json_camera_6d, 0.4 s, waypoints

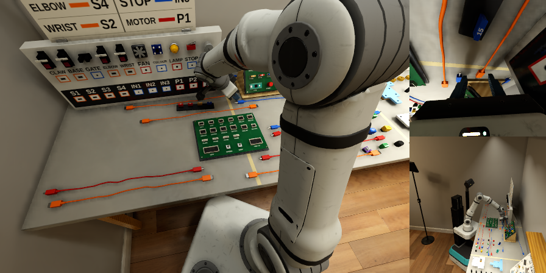R 115 -180 692, 47 10 88, -55 -74 38, 48. Base. Head 21 56. Camera 498, 0 -56 -83
{"arm": {"position": [0.115, -0.180, 0.692], "rotation": [-0.688, 0.665, 0.291, -0.553, -0.740, 0.383], "gripper": 0.048}, "base": [0.000, 0.000, 0.000], "head": [0.365, 0.976]}

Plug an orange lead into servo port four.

{"arm": {"position": [0.115, -0.177, 0.696], "rotation": [-0.688, 0.665, 0.291, -0.554, -0.740, 0.381], "gripper": 0.048}, "base": [0.000, 0.000, 0.000], "head": [0.364, 0.976]}
